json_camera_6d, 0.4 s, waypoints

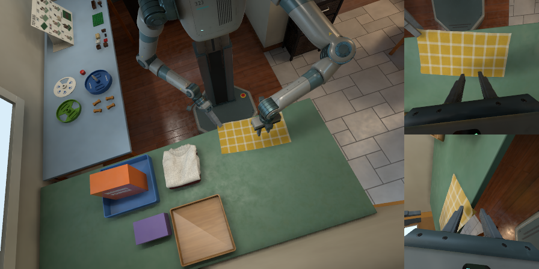R 100 -60 1364, 60 75 26, -27 -12 96, 50. L 321 -14 1172, 16 37 91, 93 -35 -2, 40. Base. Camera 1244, -16 -37 -91
{"right": {"position": [0.100, -0.060, 1.364], "rotation": [-0.751, 0.647, -0.130, -0.266, -0.116, 0.957], "gripper": 0.050}, "left": {"position": [0.321, -0.014, 1.172], "rotation": [-0.317, -0.858, 0.404, 0.935, -0.355, -0.020], "gripper": 0.040}, "base": [0.000, 0.000, 0.000]}

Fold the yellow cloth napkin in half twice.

{"right": {"position": [0.109, -0.050, 1.358], "rotation": [-0.749, 0.649, -0.136, -0.274, -0.115, 0.955], "gripper": 0.042}, "left": {"position": [0.322, -0.014, 1.173], "rotation": [-0.317, -0.858, 0.404, 0.935, -0.355, -0.020], "gripper": 0.040}, "base": [0.000, 0.000, 0.000]}
